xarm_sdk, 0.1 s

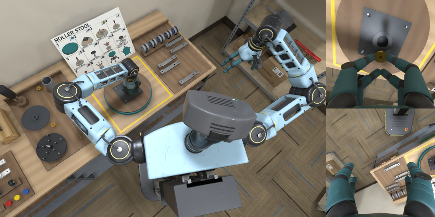R 376 -304 1192, 0 0 -100, 0 100 0, 112, tips 19 -66 131, 19 66 131, -19 66 131, -19 -66 131. L 459 181 903, 0 1 -100, 72 -70 -1, 20, tips 19 18 131, 19 -18 131, -19 -7 127, -19 6 127. Base. Camera -24 165 1861, 33 -14 -93, -16 -98 9
right.set_servo_cartesian([376.4, -303.6, 1191.8, -180.0, -0.1, -180.0])
right.set_gripper_position(850)
right.move_thumb(18.6, -65.8, 131.2)
right.move_index(18.6, 65.7, 131.2)
right.move_middle(-18.6, 65.7, 131.2)
right.move_ring(-18.6, -65.7, 131.2)
left.set_servo_cartesian([459.3, 181.4, 902.9, -179.6, -0.2, 45.7])
left.set_gripper_position(150)
left.move_thumb(18.7, 17.7, 130.7)
left.move_index(18.6, -18.2, 131.1)
left.move_middle(-18.6, -6.5, 127.3)
left.move_ring(-18.6, 6.3, 127.2)
base.move(0.0, 0.0, 0.0)

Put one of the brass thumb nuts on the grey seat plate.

right.set_servo_cartesian([376.5, -304.0, 1191.6, -180.0, -0.1, -180.0])
left.set_servo_cartesian([462.4, 128.4, 876.3, -180.0, 0.1, 45.7])
left.set_gripper_position(36)
left.move_thumb(18.7, 8.1, 127.7)
left.move_index(18.6, -2.4, 125.6)
left.move_middle(-18.6, -3.3, 125.7)
left.move_ring(-18.6, 3.2, 125.7)
base.move(0.2, 0.1, 0.0)
